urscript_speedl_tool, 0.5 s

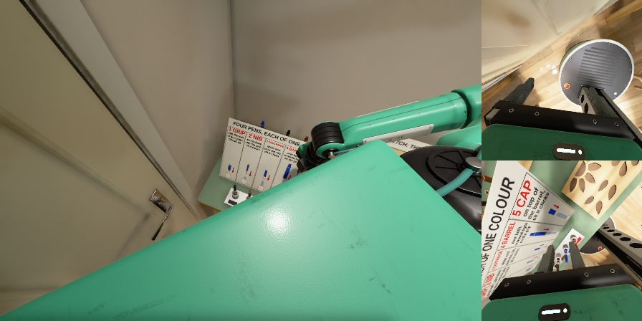R 219 620 297, -1 100 0, 37 1 -93, 30. L -295 970 -122, 0 100 0, 90 0 43, 110. Base. Head -26 60. Camera 1676, 0 87 50, 100 0 0

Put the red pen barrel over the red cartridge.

speedl(in_tool([0.179, -0.082, -0.100, 0.00, 0.01, -0.65]), a=5) # right
rq_move(185) # right
speedl(in_tool([0.000, 0.000, 0.000, 0.00, 0.00, 0.00]), a=5) # left
rq_move(0) # left
set_base([0.000, 0.000, 0.000])
set_head([0.00, 0.00])
